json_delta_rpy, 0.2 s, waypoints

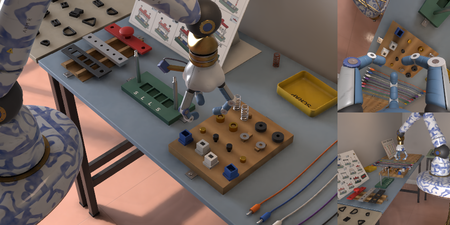R 438 -219 155, 1 -1 -100, 100 2 1, 39, tips 0 -28 133, 23 13 133, -23 14 132. Base. Camera -204 -871 988, 47 57 -67, 74 -67 -5

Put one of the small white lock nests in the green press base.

{"arm": {"position": {"x": 0.1, "y": 0.0, "z": -35.2}, "rotation": {"roll": 0.0, "pitch": -0.1, "yaw": 0.0}, "grip": 0.28, "thumb": {"thumb_x": 0.0, "thumb_y": -0.3, "thumb_z": 0.0}, "index": {"index_x": -0.1, "index_y": 0.6, "index_z": -0.3}, "middle": {"middle_x": -0.2, "middle_y": 0.2, "middle_z": 0.1}}, "base": {"forward": 0.1, "left": 0.1, "turn_left": 0.0}}
